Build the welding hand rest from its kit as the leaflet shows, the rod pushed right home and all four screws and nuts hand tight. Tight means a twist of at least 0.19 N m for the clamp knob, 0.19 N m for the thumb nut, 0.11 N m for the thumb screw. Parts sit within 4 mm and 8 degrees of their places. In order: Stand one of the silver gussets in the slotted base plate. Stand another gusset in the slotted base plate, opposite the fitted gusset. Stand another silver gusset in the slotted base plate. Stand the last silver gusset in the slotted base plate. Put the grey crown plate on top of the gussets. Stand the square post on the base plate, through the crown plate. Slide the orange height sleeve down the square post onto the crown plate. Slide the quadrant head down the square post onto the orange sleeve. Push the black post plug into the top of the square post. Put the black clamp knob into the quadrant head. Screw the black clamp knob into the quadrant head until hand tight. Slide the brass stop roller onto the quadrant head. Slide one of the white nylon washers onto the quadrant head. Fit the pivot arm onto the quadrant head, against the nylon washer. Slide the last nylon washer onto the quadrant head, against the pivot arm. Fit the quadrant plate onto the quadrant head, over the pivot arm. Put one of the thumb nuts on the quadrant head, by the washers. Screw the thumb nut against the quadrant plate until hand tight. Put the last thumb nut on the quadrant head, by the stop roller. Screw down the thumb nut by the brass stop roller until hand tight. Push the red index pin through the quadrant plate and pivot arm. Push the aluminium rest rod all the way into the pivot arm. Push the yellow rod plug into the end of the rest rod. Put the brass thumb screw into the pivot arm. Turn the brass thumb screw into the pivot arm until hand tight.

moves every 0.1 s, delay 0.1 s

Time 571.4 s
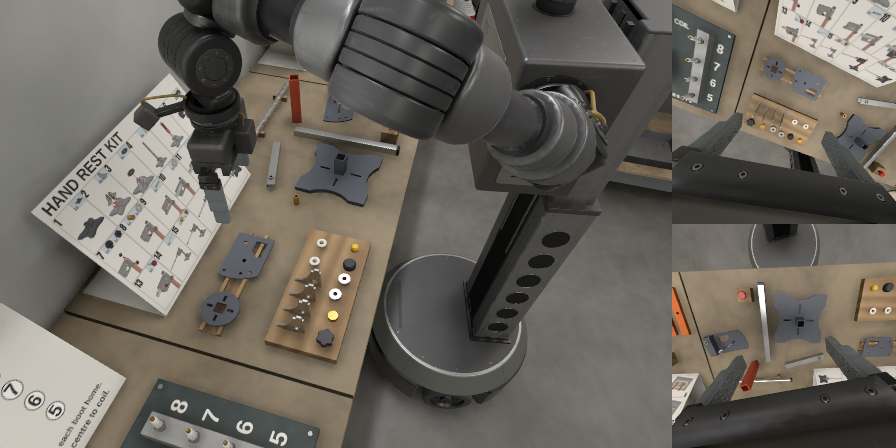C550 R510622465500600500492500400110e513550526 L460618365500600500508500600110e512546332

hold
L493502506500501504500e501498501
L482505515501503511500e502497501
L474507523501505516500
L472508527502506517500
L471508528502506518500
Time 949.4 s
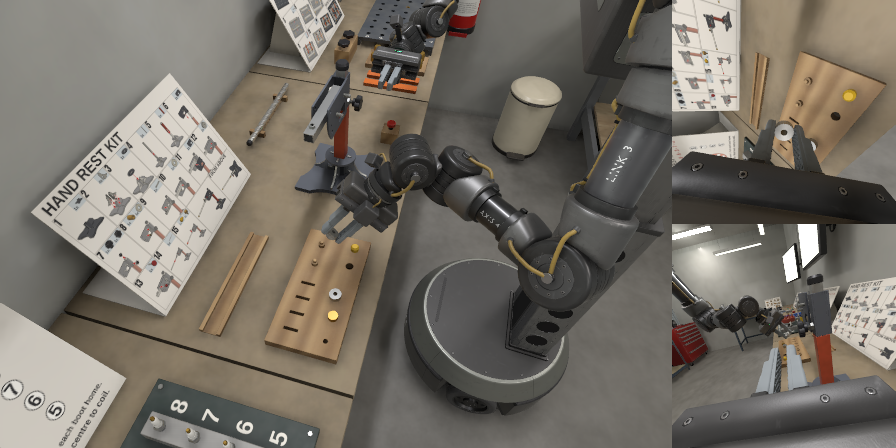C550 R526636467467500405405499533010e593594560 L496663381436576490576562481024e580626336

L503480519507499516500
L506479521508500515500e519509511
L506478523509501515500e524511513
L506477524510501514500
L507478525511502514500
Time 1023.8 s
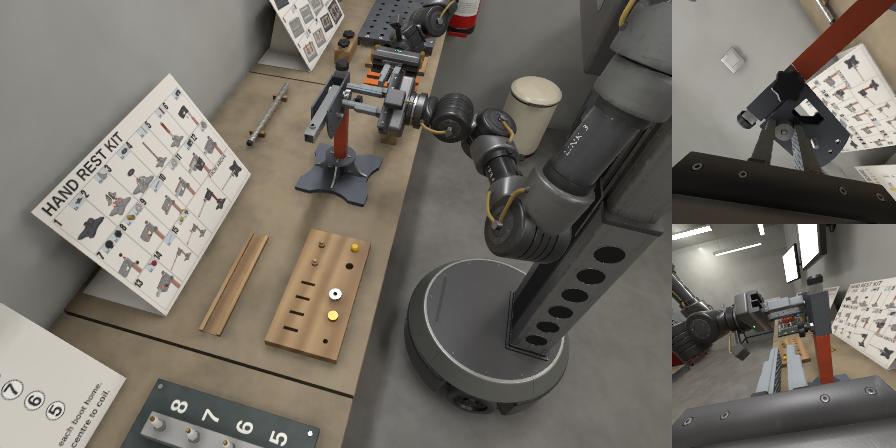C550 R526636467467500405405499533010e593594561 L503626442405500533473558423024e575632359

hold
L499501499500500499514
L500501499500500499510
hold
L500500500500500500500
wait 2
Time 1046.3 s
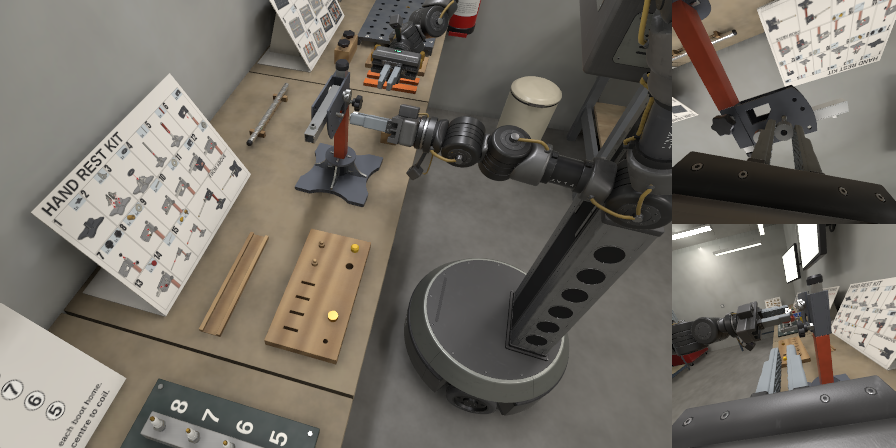C550 R525636467467500405405499533010e593594560 L507630429405500532472449418024e630631380

hold
L498500500
L498500500
L498500500
L498500501
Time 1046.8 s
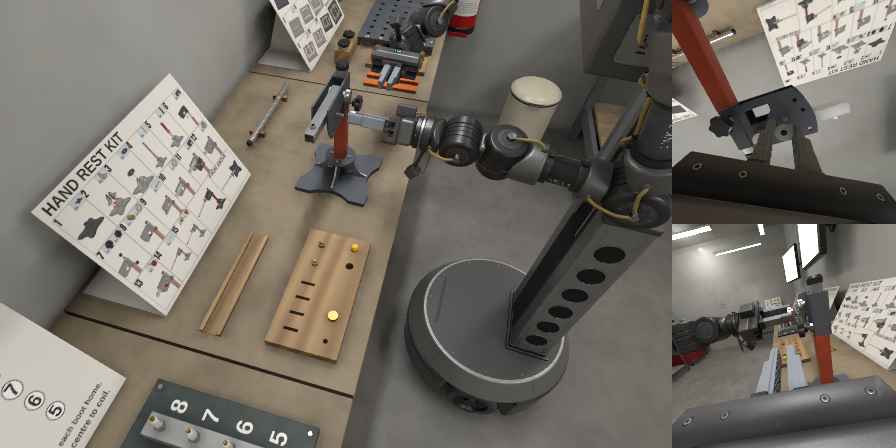C550 R525636467467500405405499533010e593594561 L506630429405500532472449418024e629632380

L498500501
L498500501
L498500500
hold
hold
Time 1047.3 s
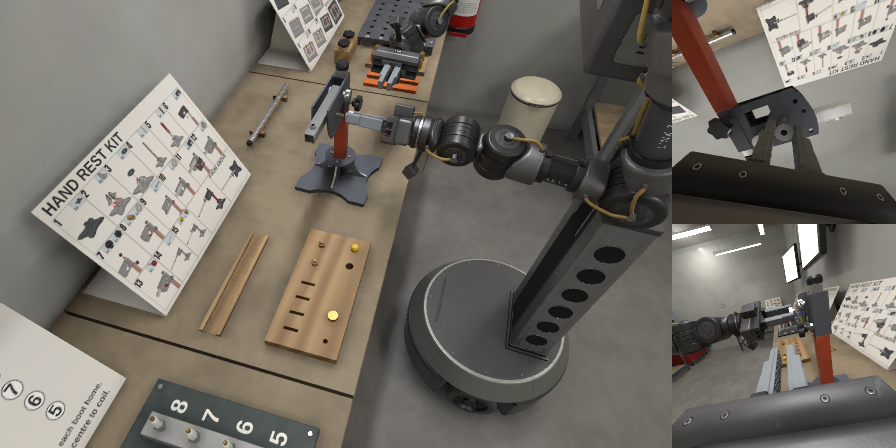C550 R525636467467500405405499533010e593594560 L505630430405500532472449418024e628632381

hold
L499499500
hold
hold
L499500500
hold
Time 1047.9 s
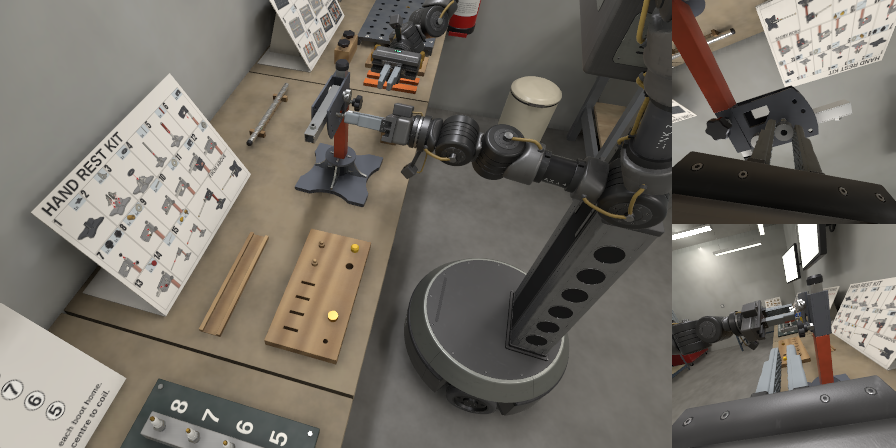C550 R525636467467500405405499533010e593594560 L504630430405500532472449418024e627632381

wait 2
L499500500
hold
L498500501
L498500501
L498500501
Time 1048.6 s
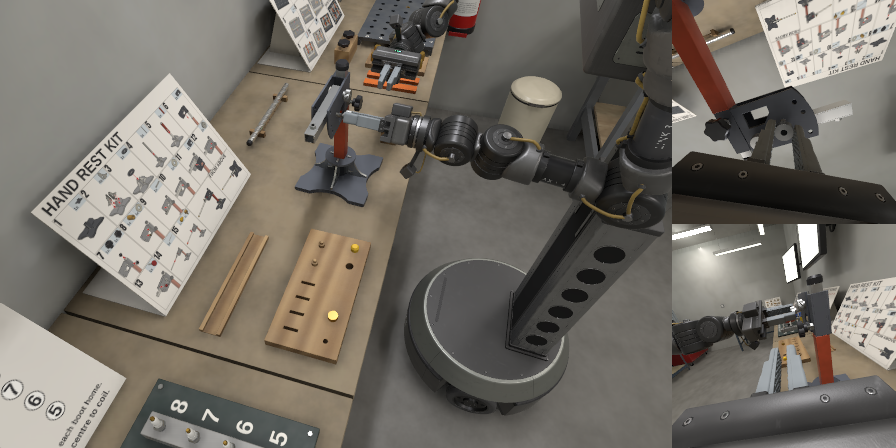C550 R525636467467500405405499533010e593594560 L503630430405500532472449418024e627632381

L498500500
hold
L499500500
L499500500
hold
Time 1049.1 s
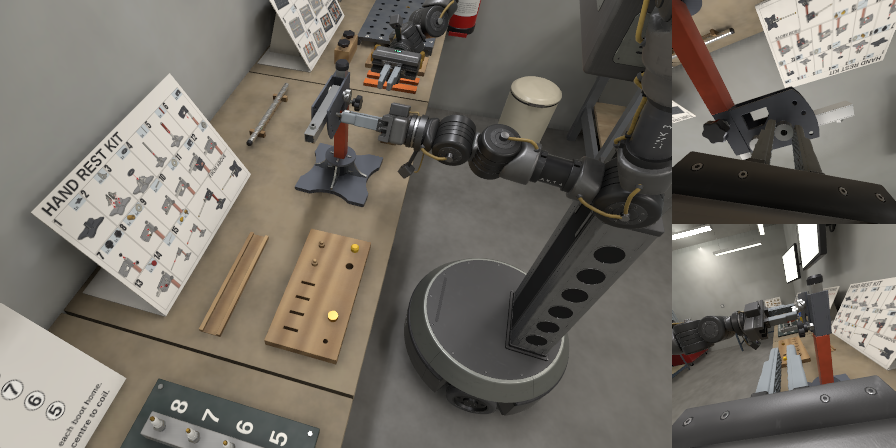C550 R525636467467500405405499533010e593594560 L502630430405500532472449418024e626632381

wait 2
L499500500
L498500501
hold
L498499500
L498499500
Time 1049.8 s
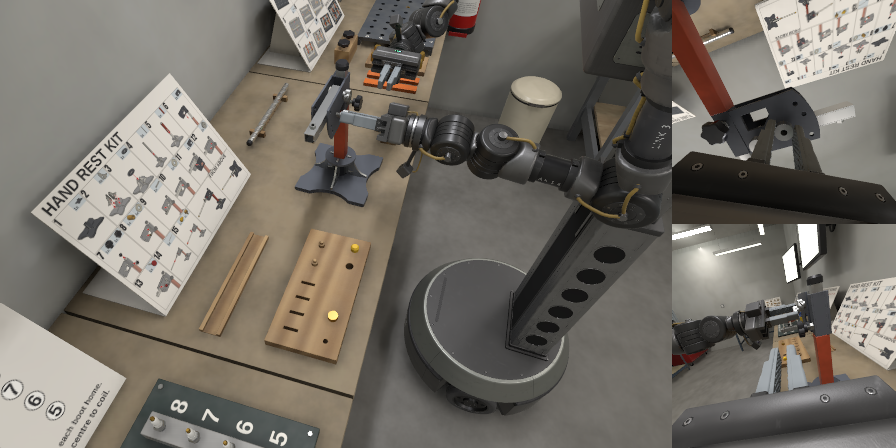C550 R525636467467500405405499533010e593594560 L502630430405500532472449418024e625633382

L498499501
L498500501
L497500501
hold
hold
